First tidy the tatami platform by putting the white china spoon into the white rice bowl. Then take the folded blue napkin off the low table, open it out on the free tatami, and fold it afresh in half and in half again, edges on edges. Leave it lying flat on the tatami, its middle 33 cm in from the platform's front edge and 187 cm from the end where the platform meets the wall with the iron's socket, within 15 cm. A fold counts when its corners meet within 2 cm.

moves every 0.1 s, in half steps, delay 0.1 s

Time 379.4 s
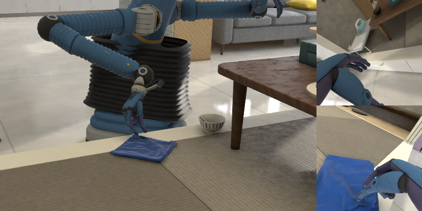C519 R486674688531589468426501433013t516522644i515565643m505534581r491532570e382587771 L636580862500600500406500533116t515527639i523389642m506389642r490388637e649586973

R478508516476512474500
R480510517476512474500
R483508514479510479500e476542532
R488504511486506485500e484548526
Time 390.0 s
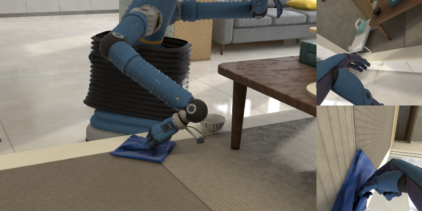C519 R498680662461571559420506441000t517534644i515548643m506537568r490536558e456597730 L636580862500600500406500533116t515527639i523389642m506389642r490388637e649586973

hold
R499496502
hold
hold
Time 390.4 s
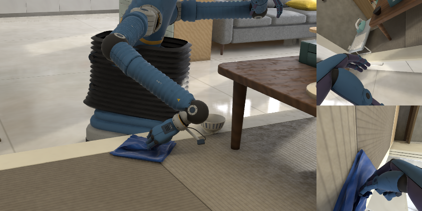C519 R498681662461571559420505440000t517534644i515548643m506537568r490536558e457597730 L637580862500600500405500533116t515527639i523389642m506389642r490388637e649586973

hold
R498496501
R496496501
hold
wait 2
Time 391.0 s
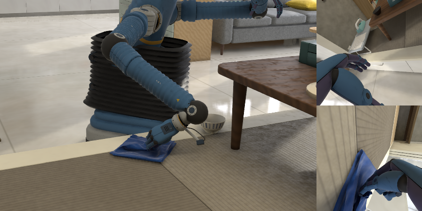C519 R498681662461571559420505440000t517534644i515548643m506537568r490536558e456597730 L636580862500600500406500533116t515527639i523389642m506389642r490388637e649586973

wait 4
R501496498
R501496496
R504496493e528500496
R503496490
R503496490
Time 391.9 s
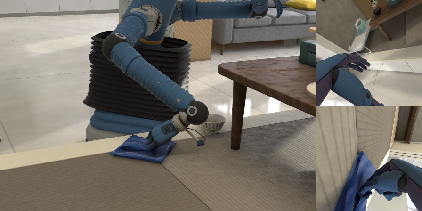C519 R498681661461571559420505440000t517534644i515548643m506537568r490536558e458597730 L636580862500600500406500533116t515527639i523389642m506389642r490388637e649586973

R499498496
R502496499500498500500
hold
hold
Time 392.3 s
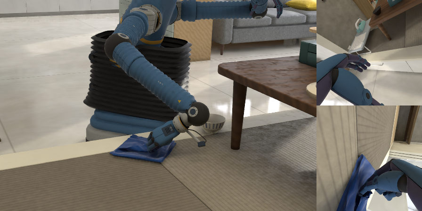C519 R499681659461571559420505440000t517534644i515548643m506537568r490536558e460597729 L636580862500600500406500533116t515527639i523389642m506389642r490388637e649586973

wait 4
R501494504
hold
hold
hold
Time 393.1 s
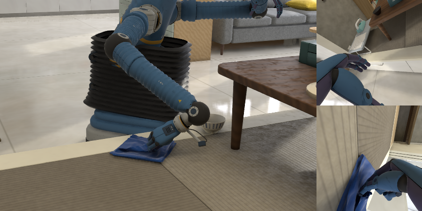C519 R499681659460571559420505440000t517534644i515548643m506537568r490536558e460597729 L636580862500600500406500533116t515527639i523389642m506389642r490388637e649586973

Rt499510499
Rt499504500i501496497m500499501r501499503
Rt498494501i500506499m500497508r501496508
Rt498488500i500512499m500496509r500498509
Rt498488500i500513500m500499509r500499507
Ri500507500r500499505
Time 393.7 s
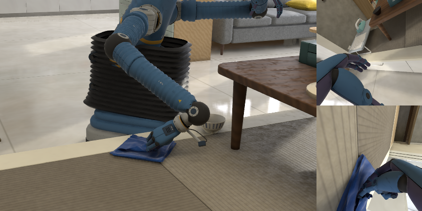C519 R499681659460571559420505440004t516526644i515557642m506533574r491533566e460597729 L636580862500600500406500533116t515527639i523389642m506389642r490388637e649586973

hold
Rt499498500m500500503r500499502
hold
hold
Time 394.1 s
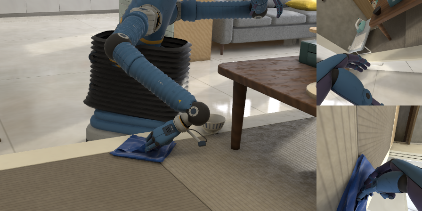C519 R499681659460571559420505440010t516523644i515561642m506534578r491531570e460597729 L636580862500600500406500533116t515527639i523389642m506389642r490388637e649586973

hold
R501494498
R504490495498500499500
R508484488495500496500
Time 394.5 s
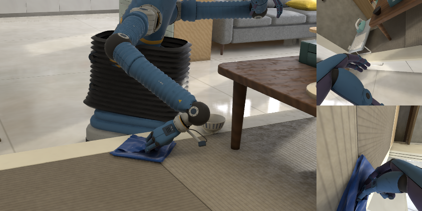C519 R499681659460571559420505440010t516522644i515561642m506533578r491531571e460597729 L636580862500600500406500533116t515527639i523389642m506389642r490388637e649586973

R509478484492502493500
R508472481486502490500
R507468485481500486500
R505468491477502485500
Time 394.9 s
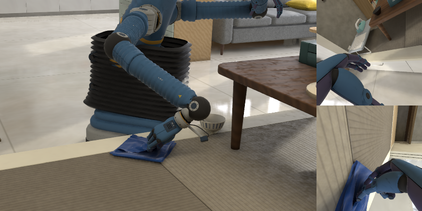C519 R501677655465577553420505440010t516522644i515561642m506533578r491531571e459596729 L636580862500600500406500533116t515527639i523389642m506389642r490388637e649586973

R502470494476502482500
R503472497476502482500
R501474498476502482500
R500480500481502486500
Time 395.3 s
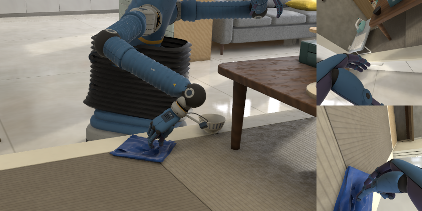C519 R503673653476589539420505440010t516522644i515561642m506533578r491531571e449594731 L636580862500600500406500533116t515527639i523389642m506389642r490388637e649586973

R498486499488500490500
R502490501
hold
Rm500501503
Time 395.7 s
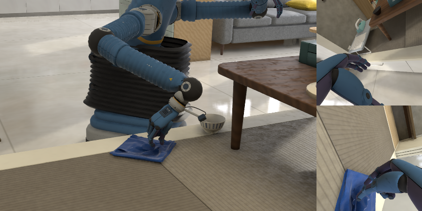C519 R503671652481593533420505440010t516522644i515561642m506533578r491531571e443593733 L636580862500600500406500533116t515527639i523389642m506389642r490388637e649586973

Rt499499499
hold
R497494503498498499500t499503499i500498500
R498494506497494497500t499504499i500496501
R498494508494488492500t499502499i500496500
